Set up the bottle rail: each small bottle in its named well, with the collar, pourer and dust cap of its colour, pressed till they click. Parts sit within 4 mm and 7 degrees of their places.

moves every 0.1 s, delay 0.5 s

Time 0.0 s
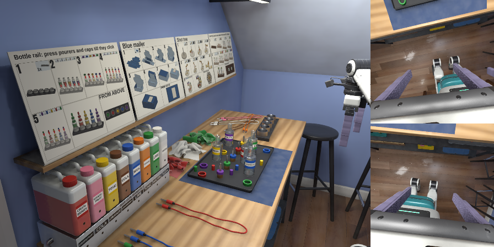C519 R693610550500600500552500586128e734577603 L650603499500600500552500586128e650571433

hold
R500498500 L500498500
R500494500e500494500 L500494500e500494500
R500489500e500488500 L500489500e500488500
R500485500e500484501 L500485500e500484499
R500480500e500481500 L500480500e500481500
R500475500e500478498 L500475500e501479502
R500476500e500479498 L500476500e501479502
R500480500e500480500 L500480500e500480500
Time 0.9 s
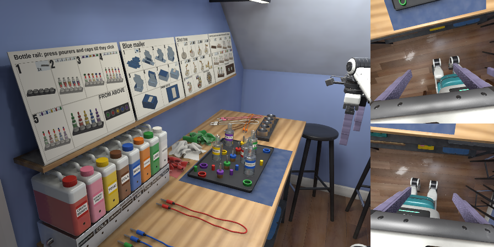C519 R693606550500600500552500586128e733575603 L650599499500600500552500586128e650568433

R500480500e500480500 L500480500e500480500
R500481500e500481500 L500481500e500480500
R500480500e500481500 L500480500e500481500
R500481500e500481500 L500481500e499481500
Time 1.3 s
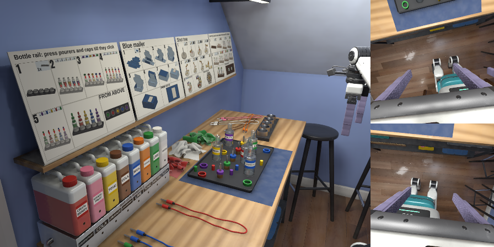C519 R693597550500600500552500586128e733565602 L650590499500600500552500586128e651559433

R500481500e500480500 L500481500e500481500
R500481500e500481500 L500481500e500481500
R500480500e500481500 L500480500e500481500
R500482500e500481501 L500482500e500481500
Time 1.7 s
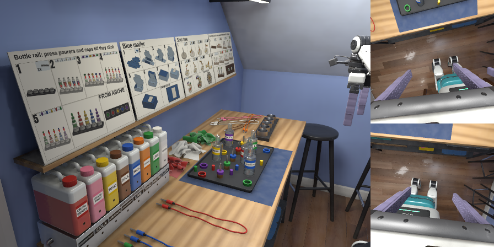C519 R693588550500600500552500586128e733557602 L650581499500600500552500586128e651550433

R500482500e500481501 L500482500e500481500
R500481500e500481500 L500481500e500481500
R500480500e500480500 L500480500e500481500
R500480500e500480500 L500480500e500480500
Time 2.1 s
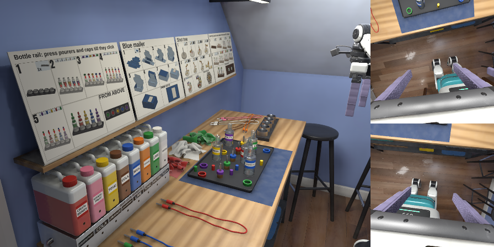C519 R693579550500600500552500586128e733548602 L650572499500600500552500586128e651541433

R500481500e500480500 L500481500e500480500
R500482500e500481500 L500482500e500481500
R500483500e500482501 L500483500e500482499
R500486500e500483502 L500486500e499482498
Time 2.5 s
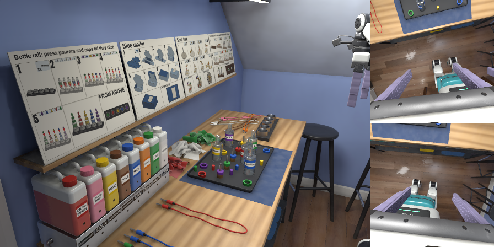C519 R693570550500600500552500586128e733539602 L650564499500600500552500586128e651533433

R500491500e500487502 L500491500e498487498
R500496500 L500496500e499494499
hold
hold
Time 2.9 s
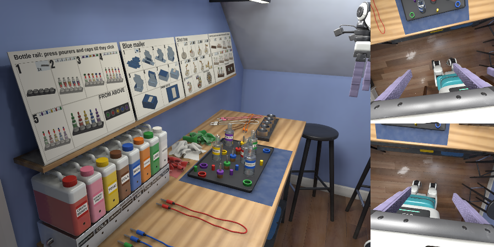C519 R693561550500600500552500586128e733531602 L650555499500600500552500586128e651524433

hold
hold
B503500500
B513500500
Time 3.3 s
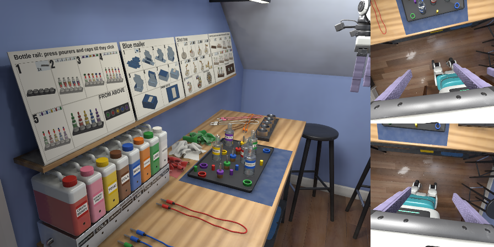C519 R693560550500600500552500586128e734527603 L650553499500600500552500586128e650521432

B528500500
B541500500
B551500500
B557500500
B559500500
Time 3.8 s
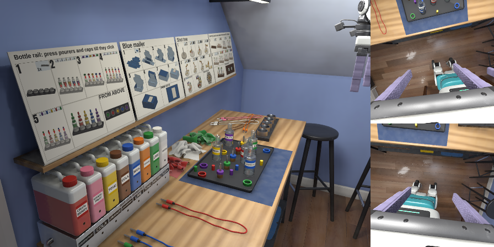C519 R691559551499600500552500586128e732527604 L648553501500600501552500586128e648521434

B556500499
B550500499
B541500500
B529500500
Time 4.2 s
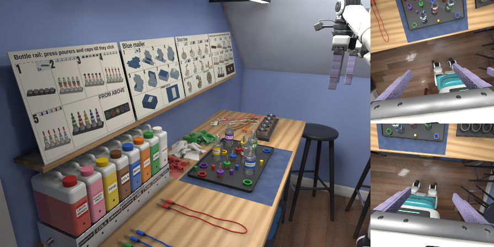C519 R670560564500600500552500586128e713527615 L627553513500600500552500586128e630521445

B515500500
B504500504
B499500514
B499500527
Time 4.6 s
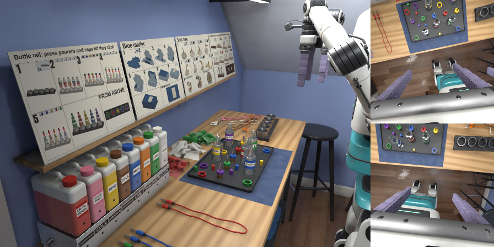C519 R653560574500600500552500586128e694527627 L610553524500600500552500585128e610521457

B500500541
R498500500 L498501499 B500500553
R499500499 B501500562
B501500568
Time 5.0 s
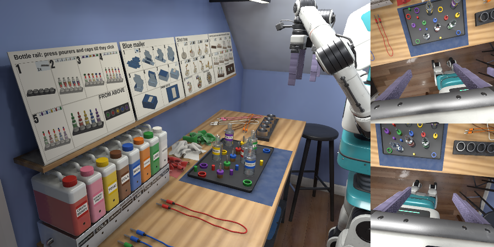C519 R649560575500600500550500587128e689527629 L607553524500600500550500586128e608521457

B500500571
B500500570
B500500566
B500500560
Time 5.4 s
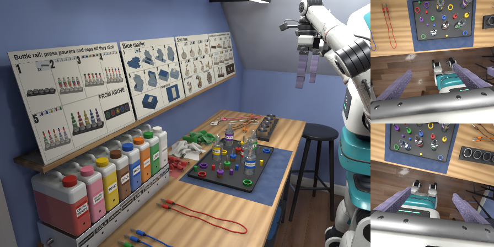C519 R639560565500600500534500594128e672527625 L608553506500600500534500594128e619521443

B500500551
B500500540
B500500526
R500500501 B500500512
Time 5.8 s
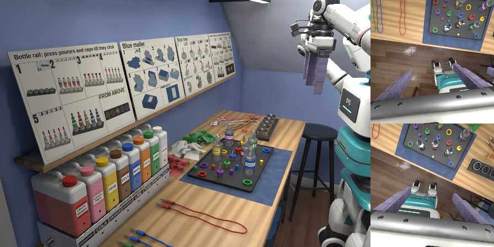C519 R632560552500600500515500599128e649527617 L612553489500600500515500599128e637521427

L499499502
hold
L500500500
hold
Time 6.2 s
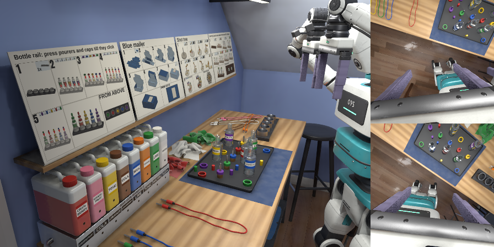C519 R628560543500600500502500600128e637527609 L617553478500600500502500600128e650521420

hold
hold
hold
hold
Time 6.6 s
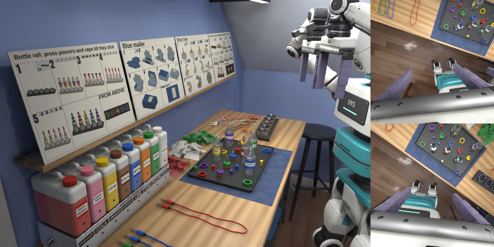C519 R628560543500600500502500600128e637527609 L617553478500600500502500600128e650521420

R500501498499501499500
R501503496497502498500
R501504494495503497500
R502504491493504496500e500504507
R502505489492505494500e501505508
R503505487490506493500e500507509
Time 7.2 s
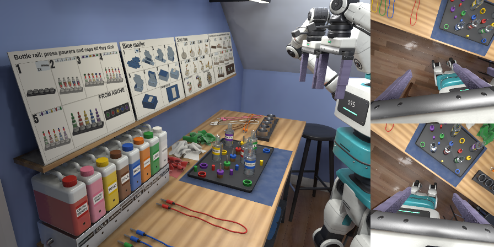C519 R628560543500600499503501600128e637527609 L617553478500600500502500600128e650521420

R503505484488507492500e499509511
R502504482487509491500e499510513
R502502480486511489500e500511513
R501500479484513487500e501513515
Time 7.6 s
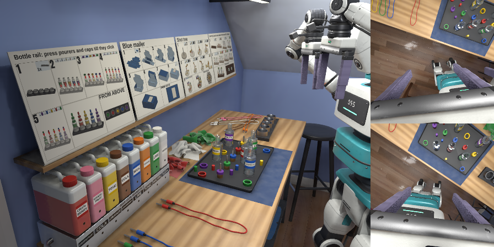C519 R629562539506599489509510599128e637529612 L617553478500600500502500600128e650521420

R499497478483514485500e501515517
R497494477482516484500e501515517
R493490477482518482500e503516518
R488486478481519480500e504518518
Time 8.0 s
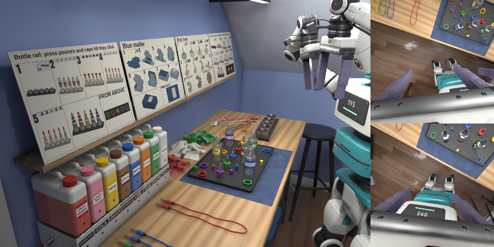C519 R630563531517593469525526593128e636534617 L617553478500600500502500600128e650521420

R482483480480521478500e505520520
R475481484479524476500e507520520
R467479489479525474500e509521521
R458480496479526472500e510522520
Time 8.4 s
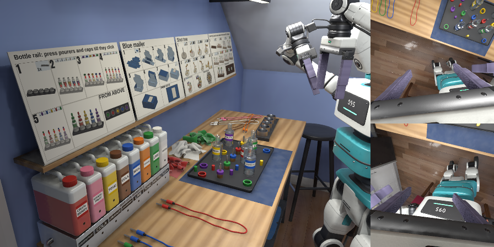C519 R628561521527575440555539574128e637540625 L617553478500600500502500600128e650521420

R449482504479528471500e512522520
R441487513478530469500e515522520
R433494524478531467500e517522520
R428504536478532466500e518523519
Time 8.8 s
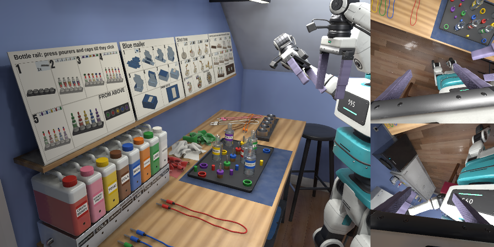C519 R617552513523542412588529537128e640549633 L617553478500600500502500600128e650521420

R426516548478533466500e520522518
R426529559479534466500
R429536564481535470500
R434537563486534477500
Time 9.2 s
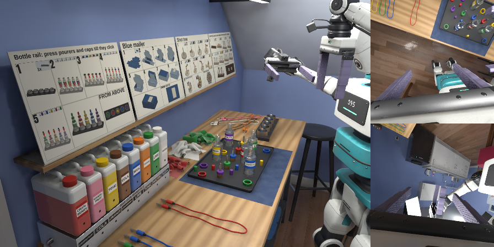C519 R595547517496510401600492495128e646558642 L617553478500600500502500600128e650521420

R439536559491533483500
R445535559494533486500e494510498
R455532559493532485500e491509496
R465524556488531483500e490502495
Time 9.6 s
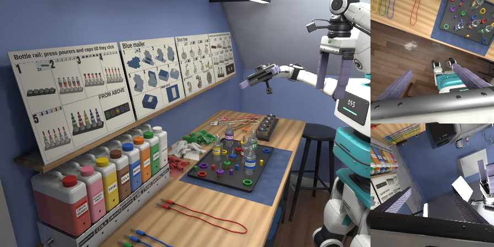C519 R562556540447494415568438462128e654568648 L617553478500600500502500600128e650521420

R475517549484529481500e486498492
R485517541483527480500e487495492
R496523534484525478500e486495491
R506527528485524477500e486497491
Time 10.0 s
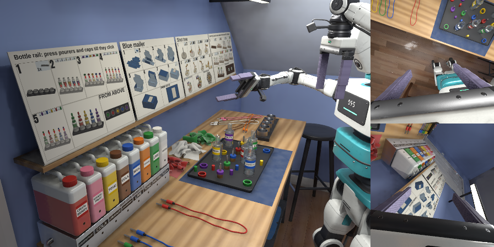C519 R536573568412504452524418449128e653572648 L617553478500600500502500600128e650521420

R516531521487522475500e487494491
R524533515489519475500e488494491
R531531510490518475500e488496491
R535529511487521475500e489496491
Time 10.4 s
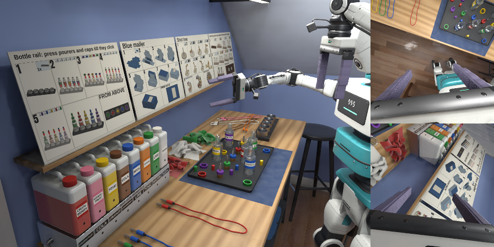C519 R527583589404526489478407470128e647571645 L617553478500600500502500600128e650521420

R532523518481528478500e491500493
R523515525478533485500e494504496
R515511527478534490500e498504499
R513509526480534492500e498505499
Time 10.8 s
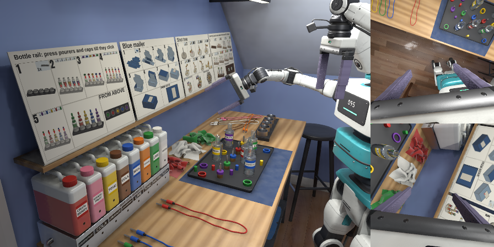C519 R538599598424564511436423505128e642569642 L617553478500600500502500600128e650521420

R513508522482532493500e499506500
R513507518484529494500e499505500
R513507516486527494500e501505501
R512506513487524494500e501504501
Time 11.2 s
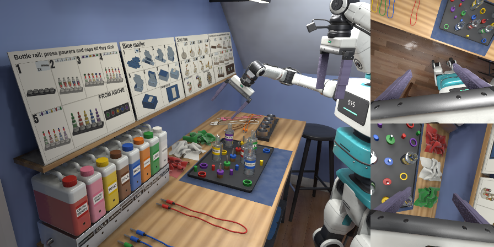C519 R549607608450585515434451557128e641570640 L617553478500600500502500600128e650521420

R511505511489522494500e500503500
R511504509491519494500e500502500
R510504507492516495500e499502500
R509503506493514495500e500503500
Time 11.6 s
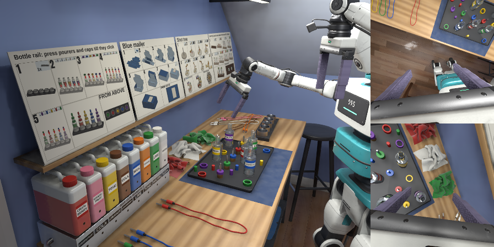C519 R555610616466593512466476591128e641572641 L617553478500600500502500600128e650521420

R507503505495512496500e498503499
R505502503496509497500
R504501502497506498500
R503501501498503499500
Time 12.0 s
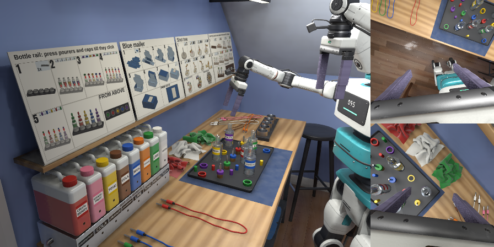C519 R560612620477597505493493600128e641574641 L617553478500600500502500600128e650520420

hold
hold
R499504499501499500500
R498509497501496500500
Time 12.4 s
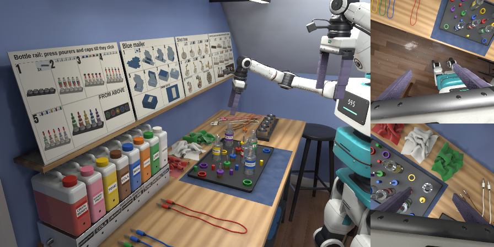C519 R562613621482598502507499600128e641575641 L617553478500600500502500600128e650520420

R497515495500493500500
R496520493500490500500
R496522493500489500500
R496521493500489500460
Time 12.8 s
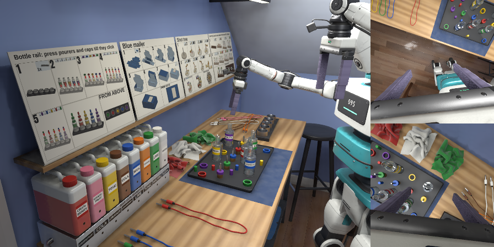C519 R563614621482598501508500600128e641575641 L617553478500600500502500600128e650520420

R497516494500492500460
R498510496500495500460
R498505498
R499502500500499500460
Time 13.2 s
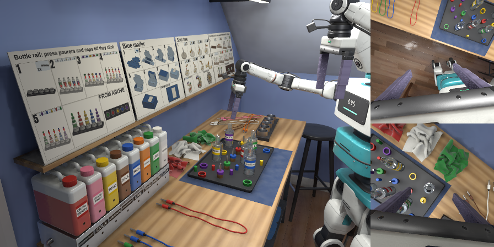C519 R561622619483598499495500600128e641578641 L617553478500600500502500600128e650520420

R500500500500500500460
R500500500500500500460
R500500500500500500464
hold
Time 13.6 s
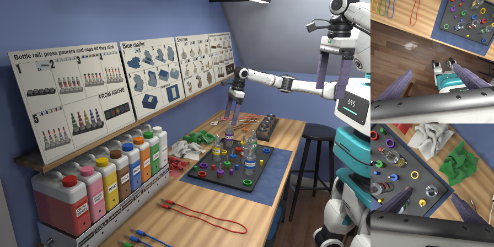C519 R560627617483598498486500599090e640580640 L617553478500600500502500600128e650520420

hold
hold
R501505500
R501511500
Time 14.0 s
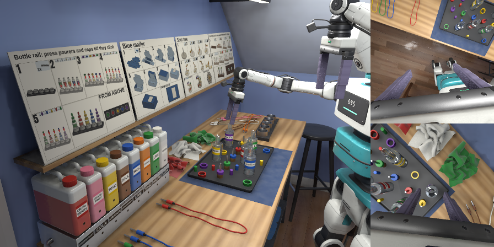C519 R560627617483598498485500599048e640580640 L617553478500600500502500600128e650520420

R501517500
R500519500
R500517500
R499513500
R500507500
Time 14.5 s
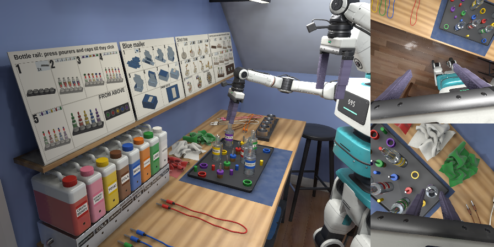C519 R560629617483598498486500599044e641581641 L617553478500600500502500600128e650520420

hold
hold
R500500500500500500469
hold
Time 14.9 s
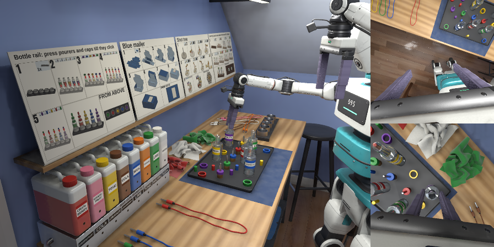C519 R560636617483599498486500599044e642584641 L617553478500600500502500600128e650520420

hold
hold
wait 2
R500498500
R500491500
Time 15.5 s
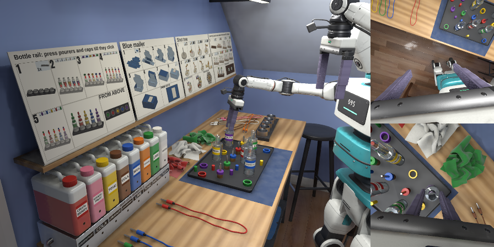C519 R560638617483598498486500599044e642584641 L617553478500600500502500600128e650520420

R500483500
R500481500
R500484500
R500489499
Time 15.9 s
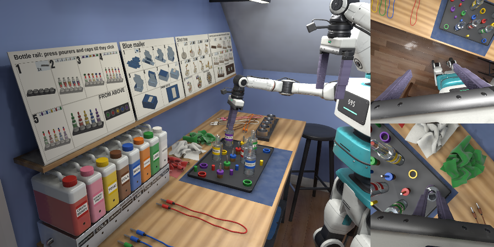C519 R560637617483599498486500599024e642584641 L617553478500600500502500600128e650520420

hold
R499499500
hold
R500499500
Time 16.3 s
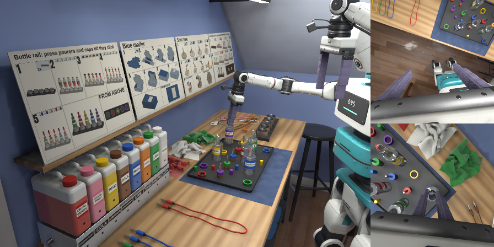C519 R560630617483598498485500599024e641582641 L617553478500600500502500600128e650520420

hold
hold
hold
R505496505500503500500
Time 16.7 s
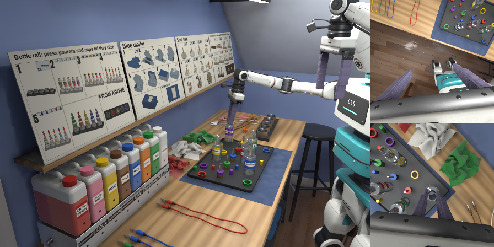C519 R560629617483599498485500599024e640582640 L617553478500600500502500600128e650520420

R511492513500506500500
R520491523500510500500
R528492532500514500500e531495520
R533493537499516500500e536494521
R535494539499517500500
R535496541500518499500
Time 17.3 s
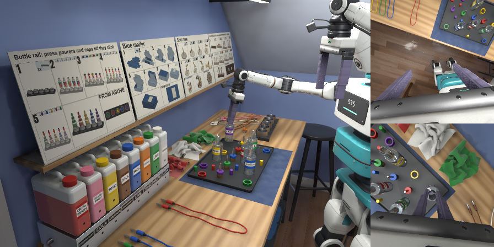C519 R562628618483598498489500599024e643581642 L616553478500600500502500600128e650520420

R535496542500518499500
R535497541500518499500
R536498540500518499500
R536498540500518500500
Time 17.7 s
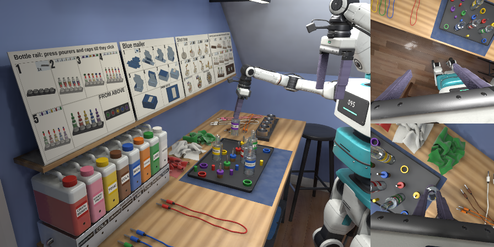C519 R574625633482598501511501599024e658579651 L617553478500600500502500600128e650521420

R536498540501518500500
R536497540501518500500
R535496541500518499500
R535496541500518499500
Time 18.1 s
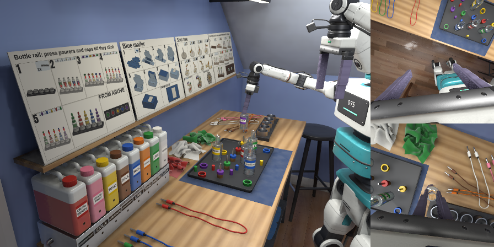C519 R592623654484599507541500591024e674578656 L617553478500600500502500600128e650521420

R535497541500518500500
R535495541500518500500
R534493540501518500500
R533493540501518500500
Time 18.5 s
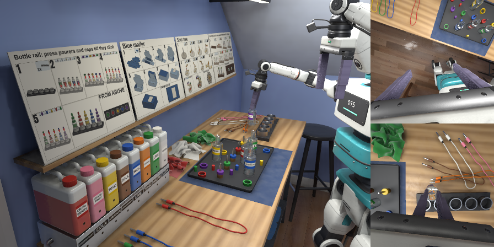C519 R606622670486598511562500578024e689575657 L617553478500600500502500600128e650521420

R534494540500517500500e508502500
R535495541500518499500
R535497540501518499500
R534500537501517500500
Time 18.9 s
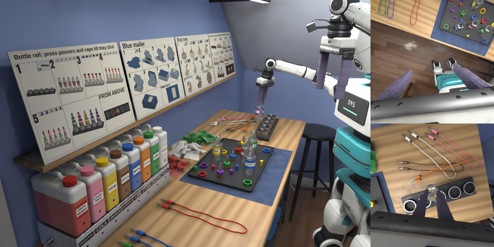C519 R621621688490599513581501558024e698573657 L617553478500600500502500600128e650521420

R531503533501515500500
R522507523501510500500
R511510511501505499500
R504507504501503499500
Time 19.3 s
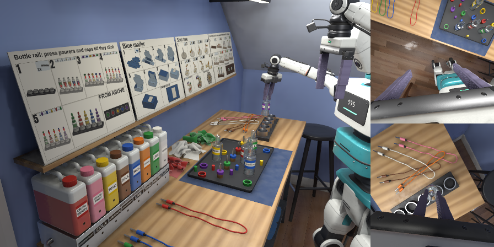C519 R638618709495599516595500530024e700573656 L617553478500600500502500600128e650521420

hold
hold
R501506500
R501514500
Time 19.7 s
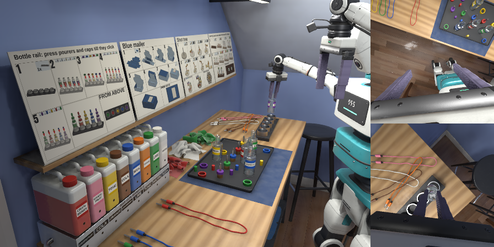C519 R648621719498599517599500514024e702573656 L617553478500600500502500600128e650521420

R500518500
R500518499
R500517499
R501514500
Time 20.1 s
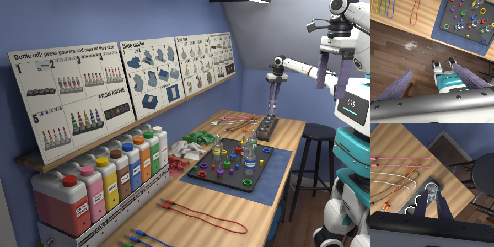C519 R648622719498598518599500513024e702573656 L617553478500600500502500600128e650521420

R500508500
hold
hold
hold
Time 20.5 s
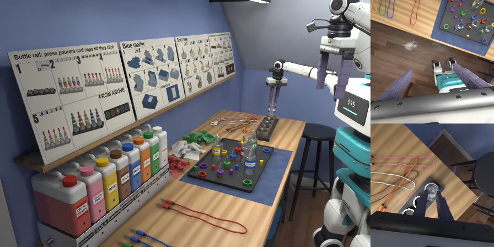C519 R649631719498598518599500513024e704573656 L617553478500600500502500600128e650521420

R500501500500500501520
hold
hold
hold
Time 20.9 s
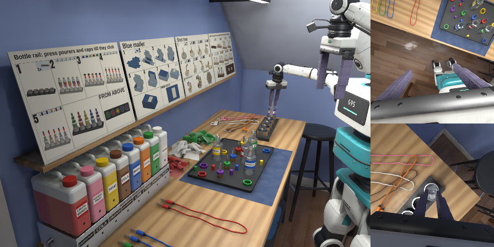C519 R649633719498598518599500513024e704573656 L617553478500600500502500600128e650521420

hold
hold
hold
hold
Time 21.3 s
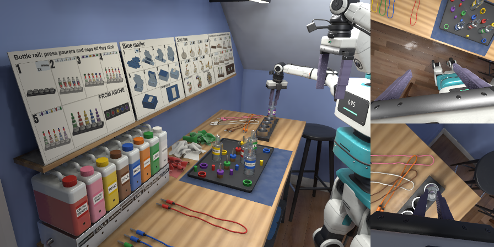C519 R649633719497598518599500513041e705573656 L617553478500600500502500600128e650521420

R500492500
R499483498500499500500
R495474490500497499500
R490470481500494499500
R484478469500490500500
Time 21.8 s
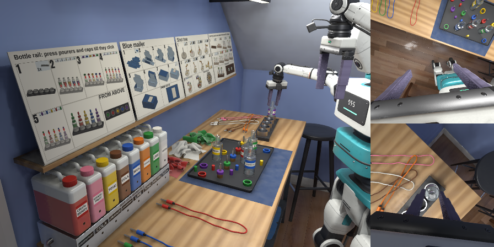C519 R649634719497598518599501513044e705573656 L617553478500600500502500600128e650521420

R479490458499487500500
R478497452499486500500
R477500450499485500500e505502499
R476501451499485500500e501504500
